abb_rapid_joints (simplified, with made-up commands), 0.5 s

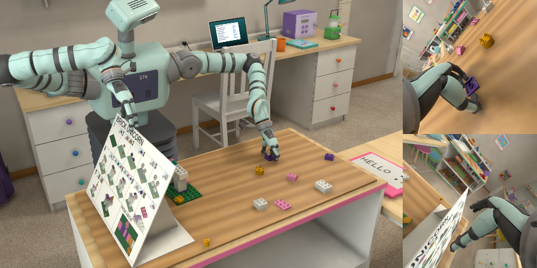R joints 120 73 -77 116 -128 97 -137, 515 -152 332, 3 0 -100, 100 0 3, 81, tips 13 -10 103, 18 89 104, 3 89 105. L joints 9 85 -21 118 54 -51 69, 455 400 6, 2 0 -100, -100 -5 -2, 23, tips 13 -15 90, 13 -64 91, 5 -37 63. Torso joints 174. Base. Camera 1528 -441 797, -80 41 -45, 47 88 -4
T_ROB_R: MoveAbsJ [120.2,73.2,-77.2,116.5,-127.6,97.3,-137.2], v10, fine, tool0;
T_ROB_R: g_MoveTo 80.6;
T_ROB_R: Set_thumb [12.6,-10.3,103.3];
T_ROB_R: Set_index [17.8,89.0,104.3];
T_ROB_R: Set_middle [3.4,89.5,105.3];
T_ROB_L: MoveAbsJ [9.0,85.4,-20.7,118.4,54.3,-51.1,69.0], v10, fine, tool0;
T_ROB_L: g_MoveTo 22.7;
T_ROB_L: Set_thumb [13.0,-15.2,90.1];
T_ROB_L: Set_index [13.5,-64.4,91.0];
T_ROB_L: Set_middle [5.1,-36.7,62.8];
Set_torso [174.0];
Set_base [0.0,0.0,0.0];

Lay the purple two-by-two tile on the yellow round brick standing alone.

T_ROB_R: MoveAbsJ [120.2,73.1,-77.2,116.3,-127.6,97.3,-137.2], v10, fine, tool0;
T_ROB_R: Set_thumb [12.6,-10.2,103.3];
T_ROB_L: MoveAbsJ [9.3,85.0,-21.0,118.1,54.4,-51.2,68.7], v10, fine, tool0;
T_ROB_L: g_MoveTo 16.7;
T_ROB_L: Set_thumb [14.1,-19.0,90.1];
T_ROB_L: Set_index [14.5,-59.2,91.0];
T_ROB_L: Set_middle [5.1,-36.7,62.9];
